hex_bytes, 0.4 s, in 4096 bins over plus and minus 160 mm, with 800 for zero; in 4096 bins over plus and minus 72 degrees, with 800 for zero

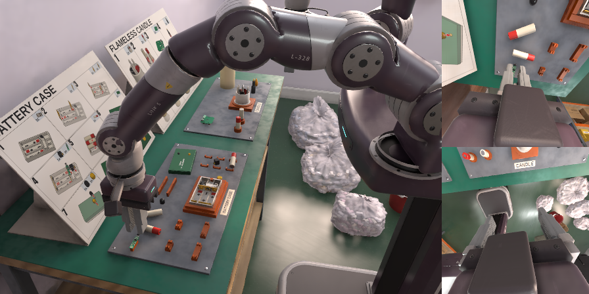R 208 419 1043, 0 100 0, 18 0 98, 94. L -172 568 526, 1 100 0, 97 0 -24, 14. Camera 1418, 0 58 82, 100 0 0

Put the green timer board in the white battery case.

80080080080080080000080B7FE862802801804D9D
